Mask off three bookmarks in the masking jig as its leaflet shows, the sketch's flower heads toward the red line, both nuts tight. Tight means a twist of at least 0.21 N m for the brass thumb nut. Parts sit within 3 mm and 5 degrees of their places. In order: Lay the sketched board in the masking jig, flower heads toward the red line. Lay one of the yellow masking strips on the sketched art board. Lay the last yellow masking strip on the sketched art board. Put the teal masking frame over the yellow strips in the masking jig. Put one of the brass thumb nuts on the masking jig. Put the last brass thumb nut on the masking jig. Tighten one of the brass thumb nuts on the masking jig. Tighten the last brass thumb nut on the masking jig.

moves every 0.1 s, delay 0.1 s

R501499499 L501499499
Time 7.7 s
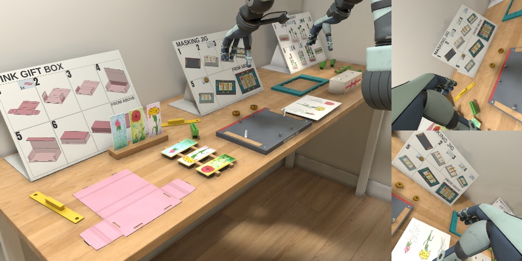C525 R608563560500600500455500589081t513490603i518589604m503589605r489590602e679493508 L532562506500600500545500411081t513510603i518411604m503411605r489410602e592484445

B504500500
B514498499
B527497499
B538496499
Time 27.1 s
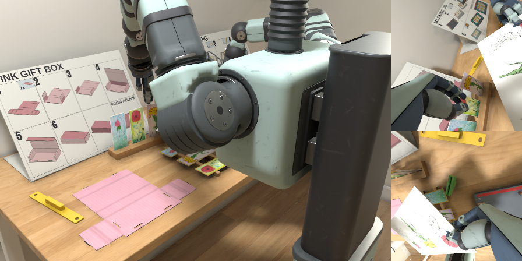C525 R515596512463512408505599511000t513534604i520541605m505542605r492536547e590540527 L466587492500600500513500401004t512469605i520452606m505452605r492466555e477492413

hold
R501499499500495500500 L492503485500503500500
R502499500500489500500 L481507470500506500500
R501500499501484500500 L470510456500508500500
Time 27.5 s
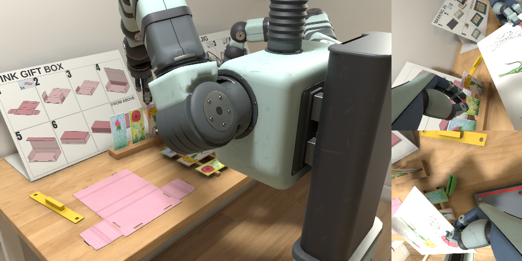C525 R516596512466512407504599511000t513534604i520541605m505542605r492536547e589540527 L465587490500600500511500401004t512469605i520452606m505452605r492466555e476492412

R501500498501481499500m499487492 L465512448500510500500
R503500499500480499500e454477496 L465514445500510500500
R504500500500480500500 L466515445500510500500
R505501500501480500500 L467514445500511500500
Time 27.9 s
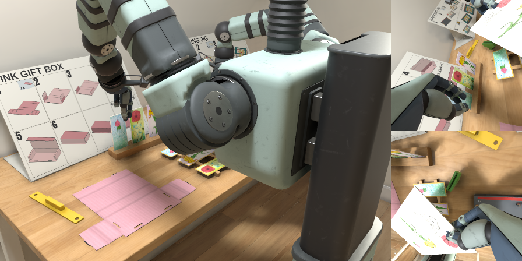C525 R517596512487513402503599513000t513534604i520541605m505542605r492536547e574533527 L453591473500600500500500400004t512469605i520452606m505452605r492466555e463493399

R504501499501480500500 L467513446500511500500
R503501499500480500500 L471511452500510500500
R503501499500480500500 L476510460500508500500
R504501499501480499500 L482507471500506500500
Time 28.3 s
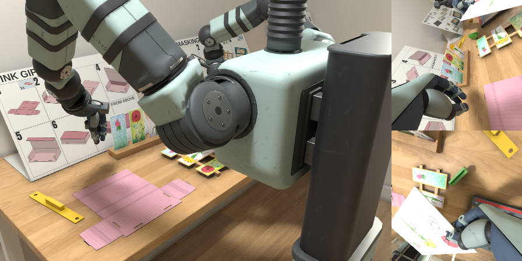C525 R520597512519514403498599514000t512534604i520541605m504542605r492536547e555526522 L438598449500600501483501401004t512469605i520452606m505452605r492466555e453497384

R505501499501480499500 L488505480499504500500
R505501499500480500500 L495502490
R505501499500480500500
R505501499500479500500
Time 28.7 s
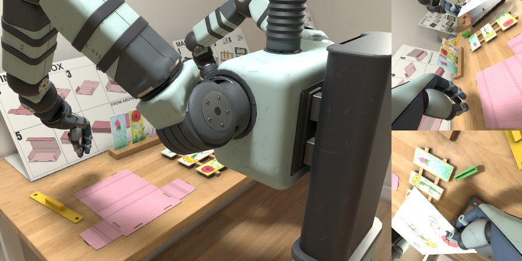C525 R522597513546514412495599514000t512534604i520541605m504542605r492536547e540522514 L432600440501600500477500403004t512469605i520452606m505452605r492466555e450499379

R505500498500480500500
R505500498501480500500
R505501498501480500500
R505501498500480500500 L501499499
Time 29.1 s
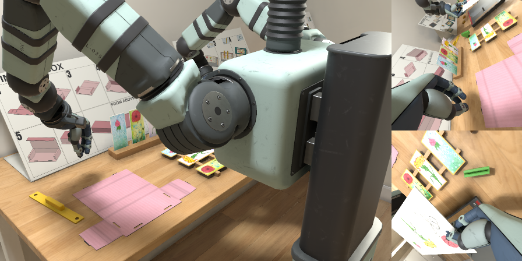C525 R524598513570515430492599512000t512534604i520541605m504542605r492536547e530520506 L432600440500600500477500403004t512469605i520452606m505452605r492466555e450499379

R505501498500480500500
R506501498501480500500
R506501498501480500500
R506501498501480500500
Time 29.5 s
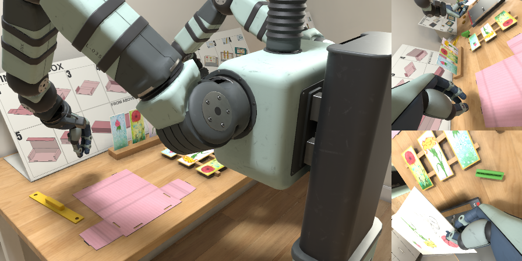C525 R526599513587515453489599510000t512534604i520541605m504542605r492536547e524518498 L432600440500600500477500403004t512469605i520452606m505452605r492466555e450499379

R506501498500480501500
R506501498500480501500e496495488
R506501498500480501500
R507501498500480500500
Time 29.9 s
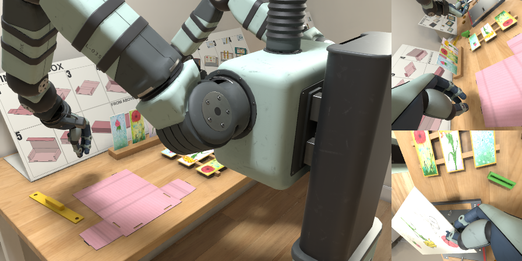C525 R529599513597516480485599507000t512534604i520541605m504542605r492536547e521515491 L432600440501600500477500403004t512469605i520452606m505452605r492466555e450499379

R507500498501480500500
R507501498501480500500i493479488
R507501498500480501500
R508501498500481501500
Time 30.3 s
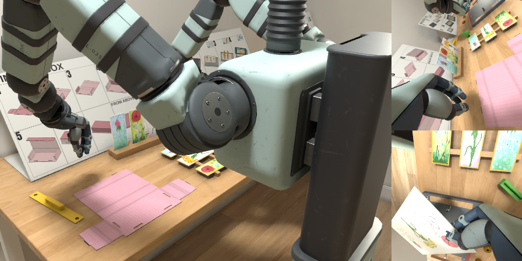C525 R531600514598516509484599503000t512534604i520541605m504542605r492536547e520511485 L432600440500600500477500403004t512469605i520452606m505452605r492466555e450499379

R508501498500481500500
R508501498500480500500e502493491
R508500498500480501500e504493496
R508500499500480501500e507493502
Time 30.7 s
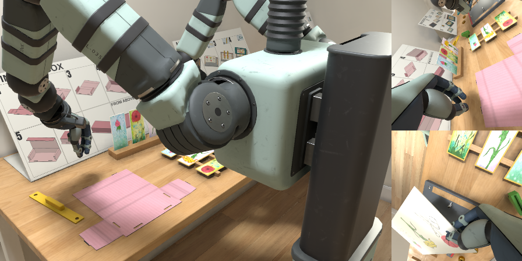C525 R534600514592516536483599498000t512534604i520541605m504542605r492536547e521507480 L432600440501600500477500403004t512469605i520452606m505452605r492466555e450499379

R509502499500480500500e505495502
R509506499500480500500
R508509499500481501500
R506515499500487501500e494509505
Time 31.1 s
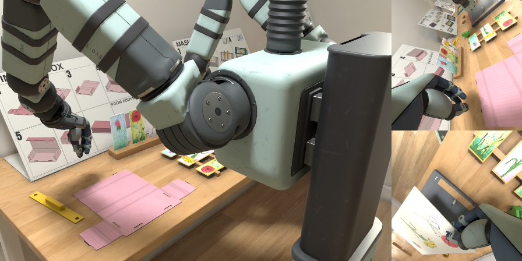C525 R536601514577517561484598493000t512534604i520541605m504542605r492536547e523505480 L432600440500600500477500403004t512469605i520452606m505452605r492466555e450499379

R504519499500493500500e492517515
R502517500500497500500e492517514
R501512501
hold
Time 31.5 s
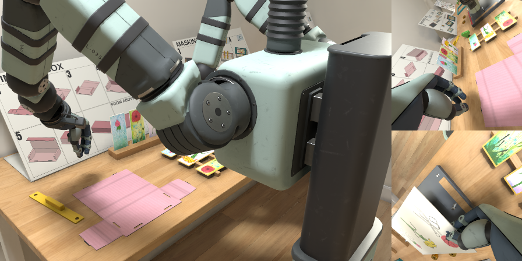C525 R537608514568517571484598491000t512534604i520541605m504542605r492536547e521510483 L432600440501600500477500403004t512469605i520452606m505452605r492466555e450499379

hold
R502499499
hold
hold
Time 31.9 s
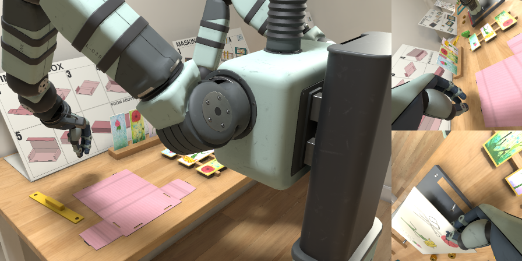C525 R537610514568517571484598491000t512534604i520541605m504542605r492536547e520511484 L432600440500600500477500403004t512469605i520452606m505452605r492466555e450499379

hold
R501500501 L501499501
R502500502 L502499502
hold
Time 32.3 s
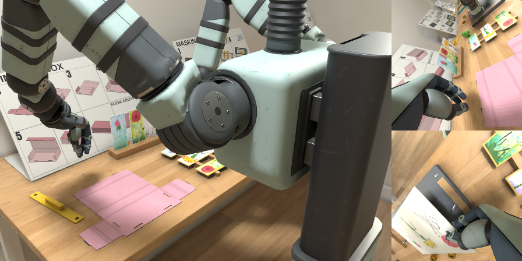C525 R537610515568517571484598491000t512534604i520541605m504542605r492536547e520511484 L432600440501600500477500403004t512469605i520452606m505452605r492466555e450499379

hold
hold
R503503502
R505506504
